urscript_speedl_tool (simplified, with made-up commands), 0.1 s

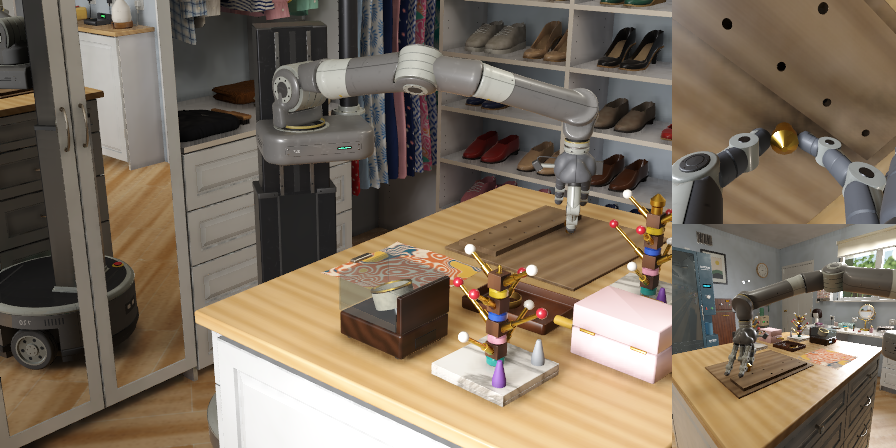R 569 781 2158, 0 100 0, 21 0 98, 27, tips 0 -26 176, 30 121 160, 0 24 179, -30 121 160. Base. Camera 823, -1 34 94, 100 2 0

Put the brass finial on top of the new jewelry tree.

speedl(in_tool([-0.006, 0.000, -0.079, 0.00, 0.00, 0.00]), a=5)
rq_move(238)
set_thumb([0.000, 0.025, -0.010])
set_index([0.000, -0.041, 0.041])
set_middle([0.000, -0.042, -0.020])
set_ring([0.000, -0.042, 0.041])
set_base([0.000, 0.000, 0.00])
